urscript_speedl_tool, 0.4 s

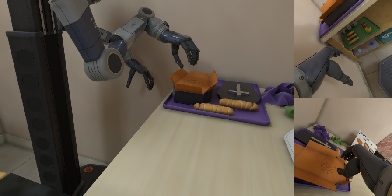R 155 168 770, 32 93 -19, 79 -37 -48, 38, tips 15 21 124, 21 73 125, 4 73 125, -12 74 121, -27 75 110. L -35 340 989, 0 100 0, -96 0 27, 96, tips 15 12 123, 21 -106 124, 4 -106 125, -13 -107 122, -28 -104 102. Base. Camera 1102, 1 38 93, 100 -2 0

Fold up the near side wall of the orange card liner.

speedl(in_tool([0.044, -0.072, -0.014, -0.21, 0.02, -0.04]), a=5) # right
rq_move(155) # right
set_thumb([0.000, 0.000, 0.000]) # right
set_index([0.000, 0.000, 0.000]) # right
set_middle([0.000, 0.000, 0.000]) # right
set_ring([0.000, 0.000, 0.000]) # right
set_little([0.000, 0.000, 0.000]) # right
speedl(in_tool([0.000, 0.000, 0.000, 0.00, 0.00, 0.00]), a=5) # left
rq_move(0) # left
set_thumb([0.000, 0.000, 0.000]) # left
set_index([0.000, 0.000, 0.000]) # left
set_middle([0.000, 0.000, 0.000]) # left
set_ring([0.000, 0.000, 0.000]) # left
set_little([0.000, 0.000, 0.000]) # left
set_base([0.000, 0.000, 0.000])
